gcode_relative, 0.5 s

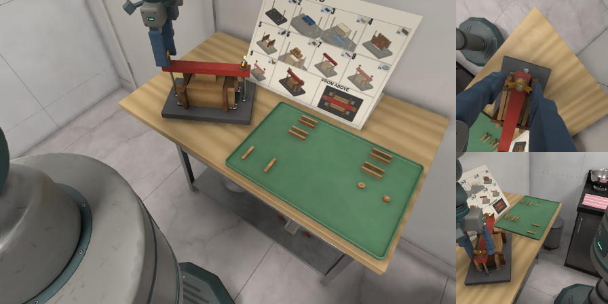R 595 174 967, 0 0 -100, 96 27 0, 50. Camera 47 -293 1412, 53 29 -80, 43 -90 -5

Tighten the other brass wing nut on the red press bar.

G91 G1 X-1.1 Y9.9 Z-0.6 A0.0 B-0.4 C24.0 S49.8
